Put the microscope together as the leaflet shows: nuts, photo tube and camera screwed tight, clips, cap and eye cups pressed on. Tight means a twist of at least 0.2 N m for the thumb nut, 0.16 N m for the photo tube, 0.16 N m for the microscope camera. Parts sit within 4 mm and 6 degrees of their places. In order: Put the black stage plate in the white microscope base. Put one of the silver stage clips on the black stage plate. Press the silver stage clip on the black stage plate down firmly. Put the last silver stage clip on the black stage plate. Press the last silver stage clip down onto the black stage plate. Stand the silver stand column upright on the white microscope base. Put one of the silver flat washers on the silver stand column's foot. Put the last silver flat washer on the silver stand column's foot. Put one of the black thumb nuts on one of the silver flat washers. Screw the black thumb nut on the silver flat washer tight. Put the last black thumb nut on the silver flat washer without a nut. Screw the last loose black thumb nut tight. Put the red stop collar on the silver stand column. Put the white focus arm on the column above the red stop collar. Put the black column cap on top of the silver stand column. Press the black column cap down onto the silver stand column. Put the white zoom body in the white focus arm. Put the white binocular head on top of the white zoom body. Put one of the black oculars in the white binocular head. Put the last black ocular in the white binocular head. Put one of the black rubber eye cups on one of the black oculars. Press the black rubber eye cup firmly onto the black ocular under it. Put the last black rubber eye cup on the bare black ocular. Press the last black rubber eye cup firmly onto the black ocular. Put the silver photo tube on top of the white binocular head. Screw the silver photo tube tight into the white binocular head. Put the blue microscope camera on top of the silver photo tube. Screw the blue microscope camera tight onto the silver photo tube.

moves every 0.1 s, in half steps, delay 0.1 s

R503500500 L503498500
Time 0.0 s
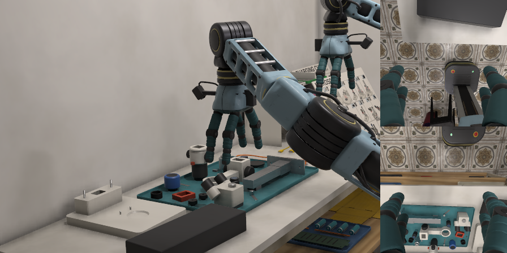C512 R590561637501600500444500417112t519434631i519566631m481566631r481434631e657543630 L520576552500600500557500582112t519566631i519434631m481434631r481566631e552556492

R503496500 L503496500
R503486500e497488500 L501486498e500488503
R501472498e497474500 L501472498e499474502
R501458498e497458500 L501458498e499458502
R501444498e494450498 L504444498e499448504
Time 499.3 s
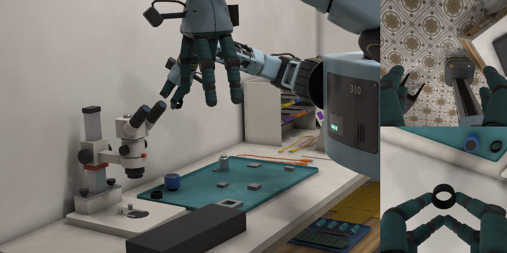C512 R484570689461575553461539417026t519479630i519522631m481506625r481495625e570558690 L506535478500600500473500596112t519566631i519434631m481434631r481566631e573514464

R450422356517436515500i499469485
R451424353513448513500i499469485
R454428351507464509500i499469485
R456430347i499469485
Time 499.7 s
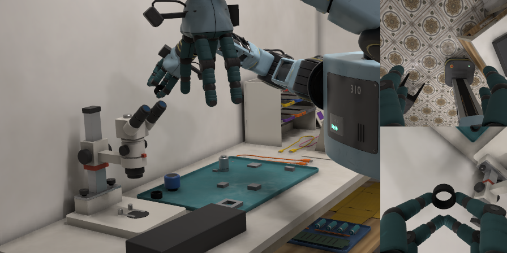C512 R474557665438566543488546412026t519479630i519521631m481506625r481495625e561555689 L506535478500600500473500596112t519566631i519434631m481434631r481566631e573514464

R460434343i498469485
R470440338i498469485e365432418
R485460336t500516494i498472488m500490495r500510495e382436412
R506486340t500515495i498474489m500492496r500508496e405440412
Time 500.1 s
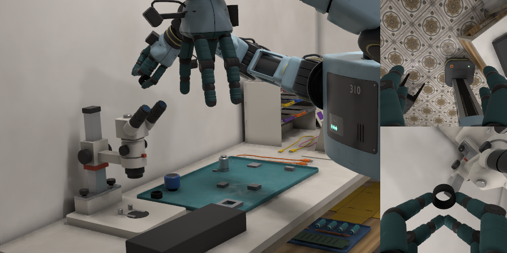C512 R467547639435565540492546412026t519479630i519522631m481506625r481495625e540545680 L506535478500600500473500596112t519566631i519434631m481434631r481566631e573514464

R527514354t500512496i498478491m500496498r500504498e431442419
R541536374t500515495i498475489m500493496r500507496e453446430
R540546405t500517494i498472488m500489495r500510495e470458449
R527550438t500519492i498469484m500486492r500514492e483472465
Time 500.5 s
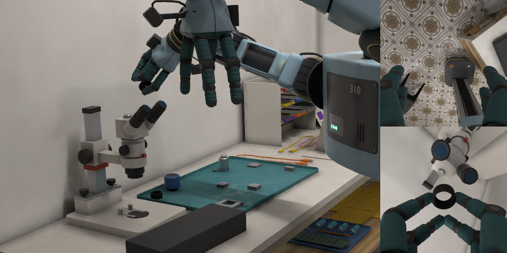C512 R471549615435564540492547412026t519479630i519522631m481506626r481494625e526535666 L506535478500600500473500596112t519566631i519434631m481434631r481566631e573514464

R514540466i498469484e492482481
R506524485t500519493i498469485r500513493
Ri498469485
Rt500513495i498477490m500494497r500506497
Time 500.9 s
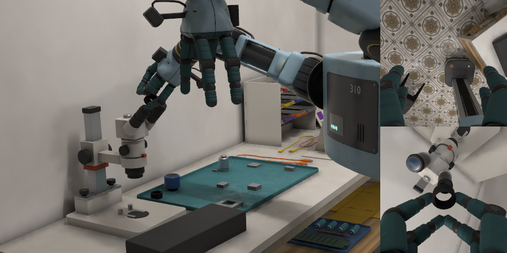C512 R473555609435564540492547412026t519479630i519521630m481506626r481495625e524531661 L506535478500600500473500596112t519566631i519434631m481434631r481566631e573514464

Rt500507498i498486495m500503501r500497501
Ri498486495
Ri498485495m500501501
Rt500509498i498484495m500499500r500501500
Rt500510497i497483494m500498499r500502499
R504498502i497483494m500498499
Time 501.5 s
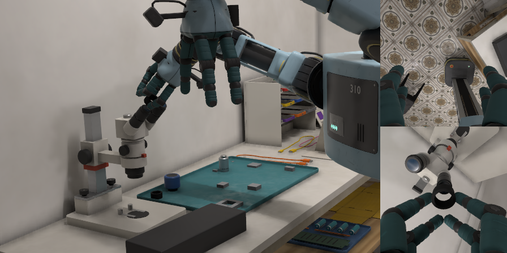C512 R473555608435565539492546412027t519478630i519522630m481508627r481492626e524531661 L506535478500600500473500596112t519566631i519434631m481434631r481566631e573514464

Ri497484494
Ri497484495r500501500
Ri497484495
R501500502i497484495
Ri497484495m500499500
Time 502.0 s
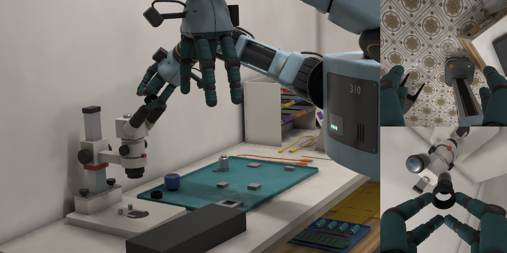C512 R473555609435565539492546412027t519478630i519522631m481507626r481493626e524531662 L506535478500600500473500596112t519566631i519434631m481434631r481566631e573514464

Ri497484495
R498506501t500509498i497484495
R494512502i497484495e502498503
R491516505i497484495e505494503
R491516507i497485495e507494505
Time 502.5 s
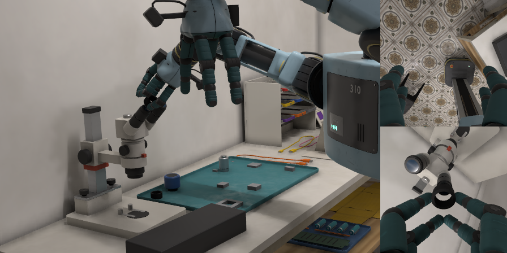C512 R473556609435565539493546412027t519478630i519522631m481507627r481493626e524531662 L506535478500600500473500596112t519566631i519434631m481434631r481566631e573514464

Ri497485495m500500499r500499500
Ri497486495m500501500
Ri497486495
Ri497486495
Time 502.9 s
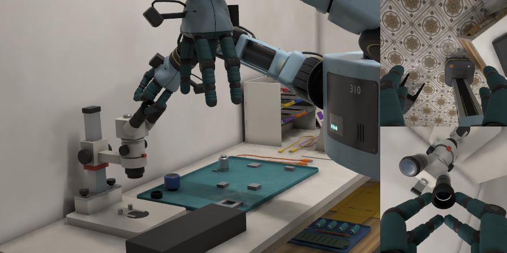C512 R471559610435565539492546412027t519478630i519522631m481508626r481492626e525530663 L506535478500600500473500596112t519566631i519434631m481434631r481566631e573514464

Ri497485495r500501500
Ri497485495
R500500500i497485495m500499500
Ri496485495
R498502501501500502500i496485495
R497504505i496485495
R495508507i496486495m500501500
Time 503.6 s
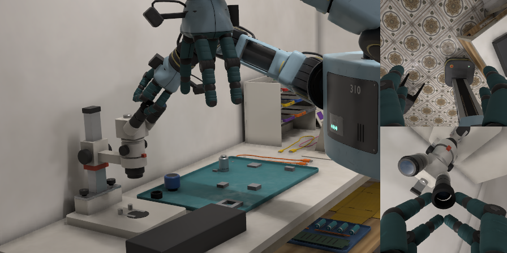C512 R471559610434564540492547412027t519478630i519522631m481508627r481493627e525531663 L506535478500600500473500596112t519566631i519434631m481434631r481566631e573514464

R493510508i496486495
R494508505i496486495r500499500
Ri496486495
Rt500511497i496482494m500496499r500503499
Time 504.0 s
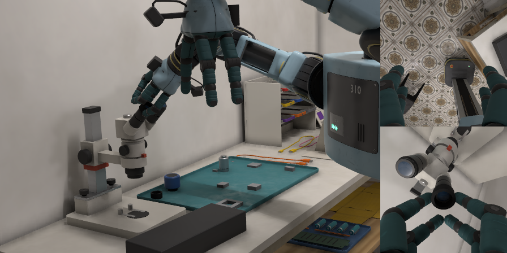C512 R470560611434564540492547412027t519478630i519522630m481509627r481492627e525531663 L506535478500600500473500596112t519566631i519434631m481434631r481566631e573514464

Rt500514496i496478492m500492497r500507497
Rt500516494i496475490m500489495r500511495
Rt500518493i496472488m500488494r500512494
R500502503t500520492i496469486m500486492r500514492
R501502502i496470485m500487492
R503500500i496470485r500513492
R503498500t500519493i496470486m500488493
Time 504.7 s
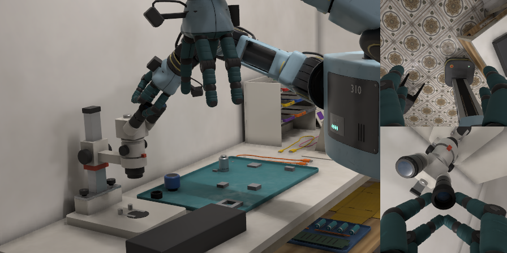C512 R470560611434564540492547412026t518479630i519521630m481505626r481495626e525531663 L506535478500600500473500596112t519566631i519434631m481434631r481566631e573514464

R503496500i496470486
Ri496470486
Rt501513495i496478491m500495497r500505497
Rt501507498i496487496m500504501r500497501
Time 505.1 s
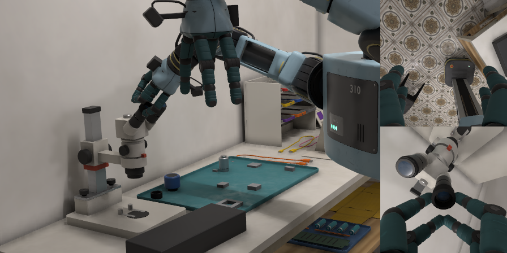C512 R470560611434564540492547412026t519479630i519521630m481506626r481495626e525531663 L506535478500600500473500596112t519566631i519434631m481434631r481566631e573514464

Ri495487496
Rt500508498i496486496m500502501
Rt500510498i496485495m500499500r500501500
Rt500510497i496484494m500497499r500502499
R504498499i496484494
R506496498i496484494m500499499
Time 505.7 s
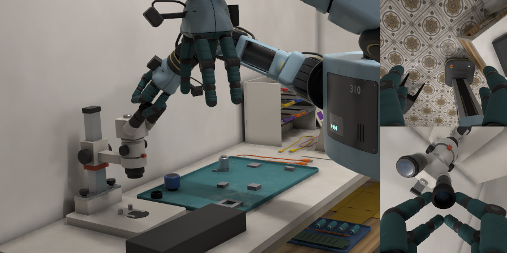C512 R470560611434564540492547412027t520478630i519522630m481508626r481493626e525531663 L506535478500600500473500596112t519566631i519434631m481434631r481566631e573514464

Ri496485495r500501500
R506496498t499509497i496485495r500500501
Ri496485495
Ri496485495
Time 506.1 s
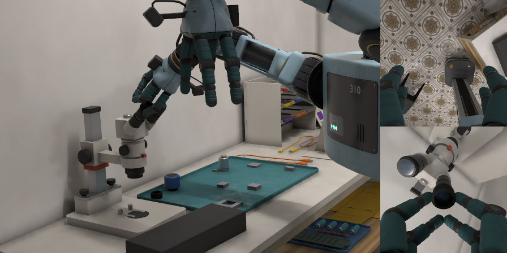C512 R470559610434564540492547412027t519478630i519522630m481508626r481493627e525531663 L506535478500600500473500596112t519566631i519434631m481434631r481566631e573514464

Ri496485495r500500499
Ri496485495r500501499
Ri496485495
Ri496485494
R500500500i496484494
R500502503i496484494
R500504503i496484495
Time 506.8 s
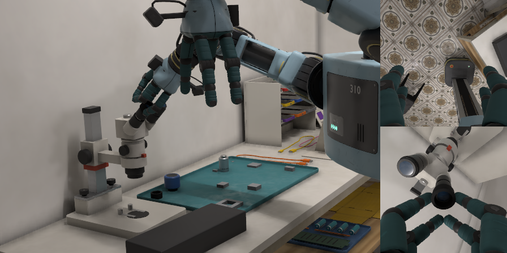C512 R470559610434564540492547412027t519478630i519521630m481507626r481493627e525531663 L506535478500600500473500596112t519566631i519434631m481434631r481566631e573514464

R500504503t500510497i496484495
Ri496484495m500499500r500502499
R501500502i496484495
Ri496484495
Ri495484495
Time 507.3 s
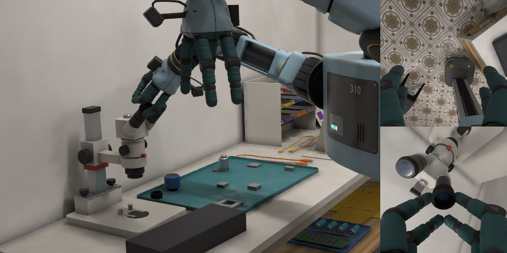C512 R470560611434564540492547412027t519478630i519522630m481507626r481493626e525531663 L506535478500600500473500596112t519566631i519434631m481434631r481566631e573514464

Ri495484495
Ri495484495r500501500
Rt500505499i498492498
Rt500499500i500499500m500500499r500500499
Rt500498500i500502500m500502500r500498500
Rt500496500i500504500m500505501r500496501
Rt500492500i500508500m500514503r500485503
Ri500508500m500516504r500483503
